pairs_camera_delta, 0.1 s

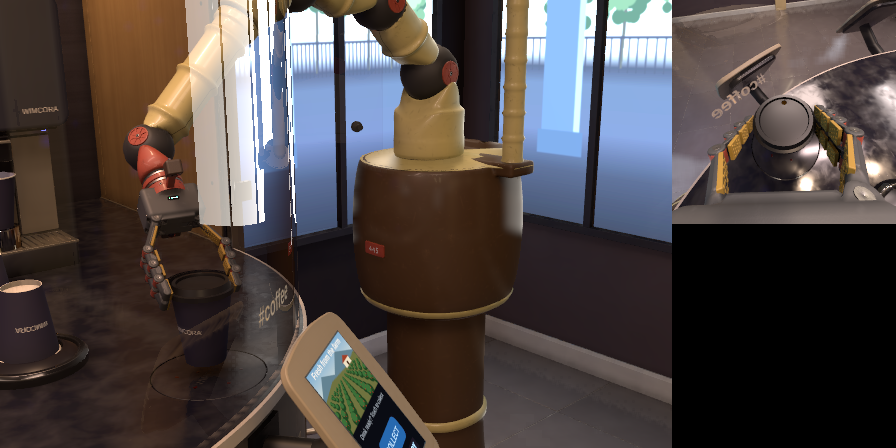R -198 93 1110, 39 78 -49, -87 14 -47, 94. Camera 1435, -2 -97 -25

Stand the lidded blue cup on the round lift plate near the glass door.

position x=+7 y=+9 z=-2 rotation rx=-0.2 ry=-0.1 rz=-0.1 grip=-9
